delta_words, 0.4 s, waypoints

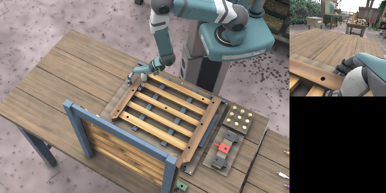R -54 1353 905, -28 83 -48, -86 0 50, 39, tips 16 21 124, 25 75 126, 6 75 126. Base. Camera 1397, 0 85 53, 100 0 0

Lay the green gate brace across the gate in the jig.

R right 1 tipaway 0 open 18t499490500i499507500m500507500 B500500500
